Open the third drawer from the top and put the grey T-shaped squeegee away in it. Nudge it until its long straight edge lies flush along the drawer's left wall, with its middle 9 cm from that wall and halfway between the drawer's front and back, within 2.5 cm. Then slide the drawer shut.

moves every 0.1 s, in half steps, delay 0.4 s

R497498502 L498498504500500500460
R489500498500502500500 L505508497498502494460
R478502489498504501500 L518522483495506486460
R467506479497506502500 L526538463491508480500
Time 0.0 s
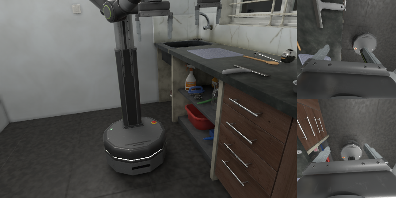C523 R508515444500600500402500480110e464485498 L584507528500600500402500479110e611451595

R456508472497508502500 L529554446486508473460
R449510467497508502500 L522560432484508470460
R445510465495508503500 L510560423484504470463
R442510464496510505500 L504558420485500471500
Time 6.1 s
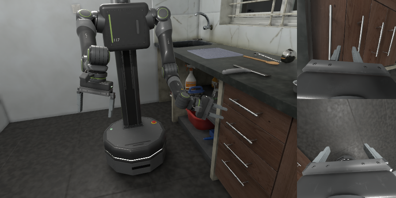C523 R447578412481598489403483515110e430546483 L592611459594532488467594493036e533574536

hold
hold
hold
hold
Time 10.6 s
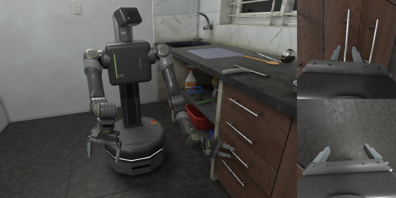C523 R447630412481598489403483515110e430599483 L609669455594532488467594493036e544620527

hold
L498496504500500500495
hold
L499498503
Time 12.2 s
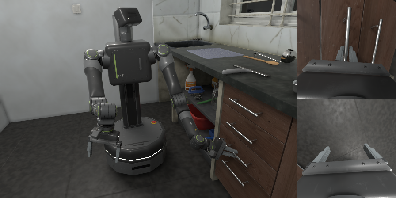C523 R447630412481598489403483515110e430599483 L613670455594533488467594493015e545618525

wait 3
L476500497497500507500
L451502492496500515500
L423502487495500521500
R499498503 L405502485495500525500
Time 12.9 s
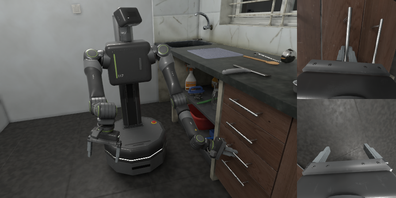C523 R447630412481598489403483515110e430599483 L613669455594532488467594493012e545617525

R497498502 L396502481493502529500
R498498501 L398502482493500529500
L401502483495500528500
L401502483493500529500
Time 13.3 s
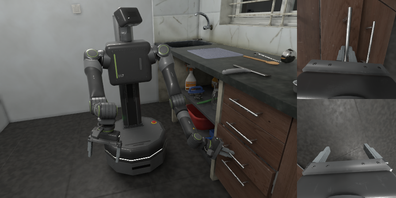C523 R447630412481598489403483515110e430599483 L602670453590542488457590491012e540621528

L398502482493500529500
L398500482493500529500
L399500484493500529500
L399500484494500531500
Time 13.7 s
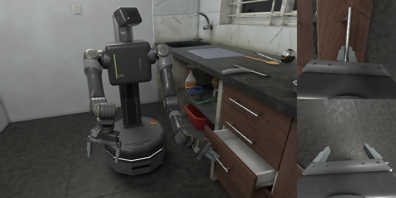C523 R447630412481598489403483515110e430599483 L580670448579560485439578487012e530623528

L399500484494500531500
L397500483493500529500
L397500483493500529500
L399500484496500529500
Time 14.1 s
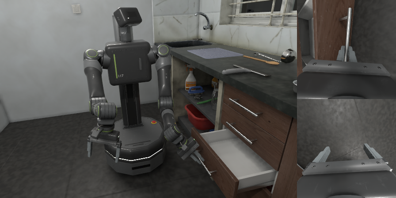C523 R447630412481598489403483515110e430599483 L558671443564575482423562484012e521622526

L412500487496500527500
R501498502 L426500490496500522500
L445500494497500517500
L462500497499500513500
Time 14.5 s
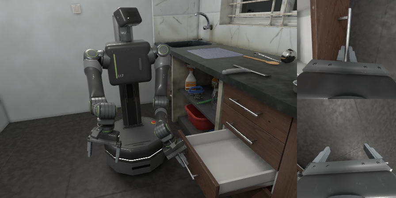C523 R447630412481598489403483515110e430599483 L536671439547586478412543482012e514619524

L481500501
L492498503
hold
R499498503
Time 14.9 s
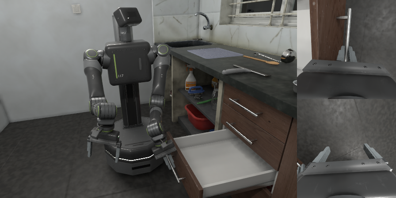C523 R447630412481598489403483515110e430599483 L522671436534591475406529480012e510617523

L501498502500500500500
hold
hold
hold
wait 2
